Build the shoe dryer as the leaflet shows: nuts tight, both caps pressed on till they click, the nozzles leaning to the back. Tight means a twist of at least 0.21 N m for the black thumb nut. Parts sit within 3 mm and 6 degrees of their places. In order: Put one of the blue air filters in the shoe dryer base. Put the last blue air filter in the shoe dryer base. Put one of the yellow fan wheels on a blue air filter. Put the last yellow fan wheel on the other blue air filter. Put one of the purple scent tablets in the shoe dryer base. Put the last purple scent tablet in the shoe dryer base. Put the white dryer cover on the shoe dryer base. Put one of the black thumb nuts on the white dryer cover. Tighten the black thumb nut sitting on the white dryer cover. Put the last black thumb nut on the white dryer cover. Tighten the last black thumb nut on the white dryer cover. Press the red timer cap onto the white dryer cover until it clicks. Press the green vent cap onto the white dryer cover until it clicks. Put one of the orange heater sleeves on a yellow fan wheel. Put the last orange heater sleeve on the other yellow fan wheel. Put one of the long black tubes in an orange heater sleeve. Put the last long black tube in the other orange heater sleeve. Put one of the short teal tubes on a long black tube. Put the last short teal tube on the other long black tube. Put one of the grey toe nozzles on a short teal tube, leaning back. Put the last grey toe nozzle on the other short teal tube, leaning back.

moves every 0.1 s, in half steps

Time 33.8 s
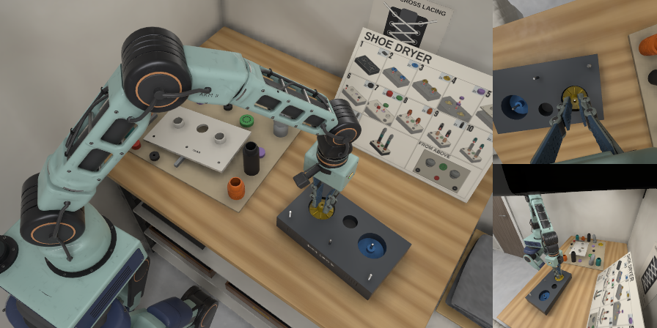C554 R540720379499600499422500563016e467602364

R502508501
R502504501
hold
hold
R502502501500500500514
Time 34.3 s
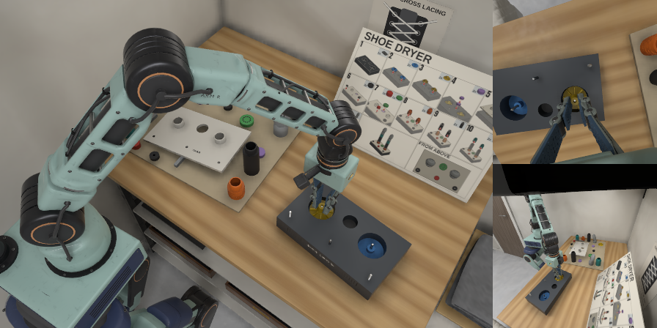C554 R540721379499600499422500563016e468603364

R502502501500500500509
hold
hold
hold
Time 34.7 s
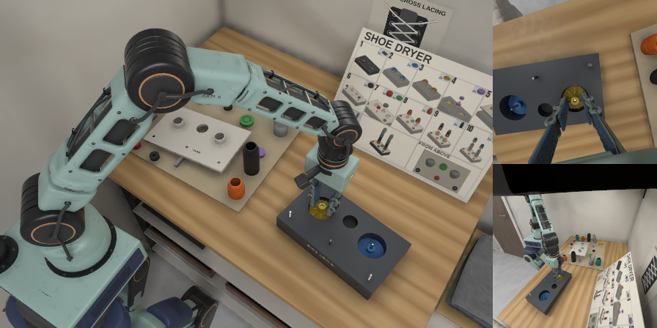C554 R540721379499600499422500563031e468603364

hold
hold
hold
R498490499
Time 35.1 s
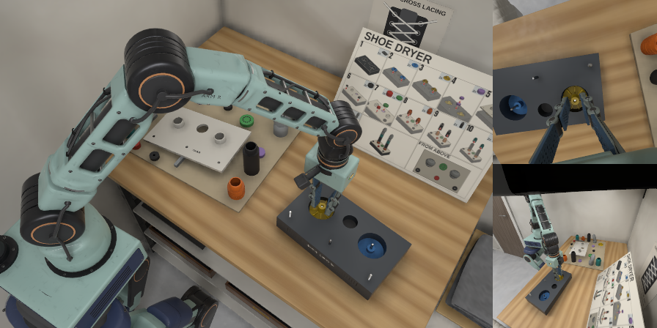C554 R540721379499600499422500563026e468603364

R497474501
R492466512500500500505
R482466534
R472476558
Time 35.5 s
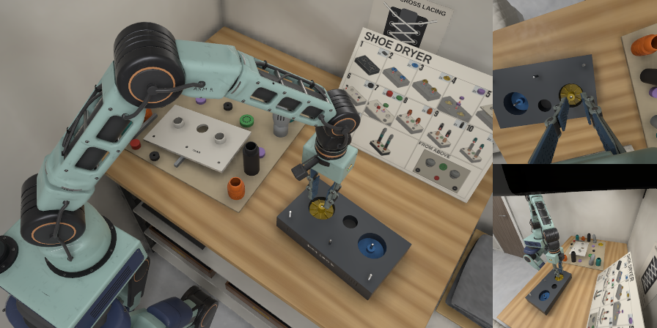C554 R539715381499600499422500563030e464600365

R459488577
R451498587
R446500589
R443502591
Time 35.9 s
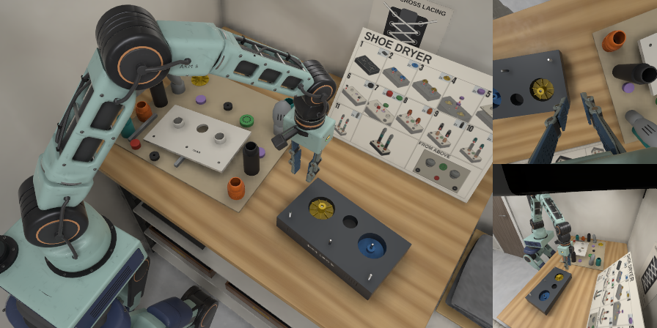C554 R528713401499600498422501563031e458598372

R445500587
R442500588
R443500586
R441500585
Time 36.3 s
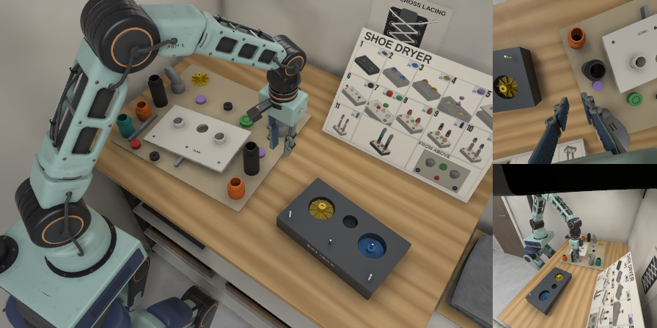C554 R516713421499600498422501563031e453597379

R442500582
R440500581
R440500583
R441500585
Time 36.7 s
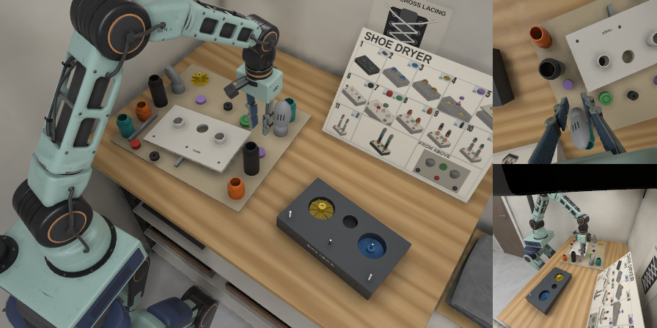C554 R503713439499600498422501563031e448598387

R440502589
R440502587
R439500585
R438500582
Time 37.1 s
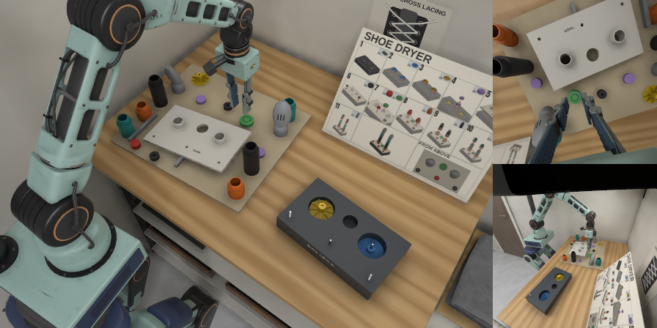C554 R490713458499600498422501563031e444601396

R438498587
R440500587
R438500587
R439500585
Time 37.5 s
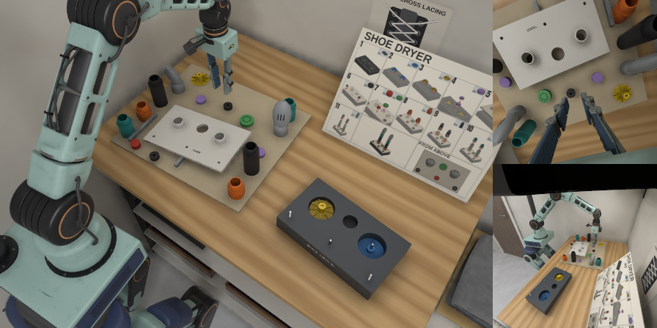C554 R476713478499600498422501563031e439607406

R438502587
R442506584
R445510580
R451514574
